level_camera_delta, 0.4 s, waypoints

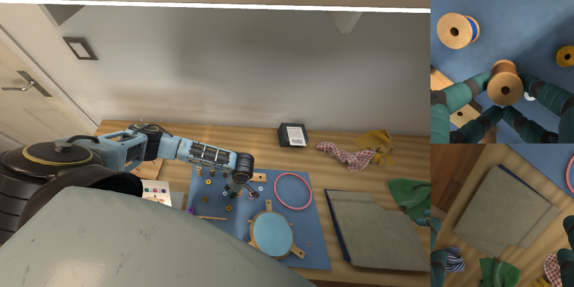R 541 427 5, 0 100 1, -52 -1 85, 112, tips 19 -66 131, 19 66 131, -19 66 131, -19 -66 131. L 87 691 215, 0 100 0, -75 0 -66, 22, tips 19 21 131, 19 -17 131, -19 -6 130, -19 6 130. Base. Head 29 57. Camera 749, 0 84 54, 100 0 0

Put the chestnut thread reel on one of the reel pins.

R500500500500500500500i500500500r500500500 L401415564500500500485t500497499i500506498m500504498r500496498 B500500500 E500499
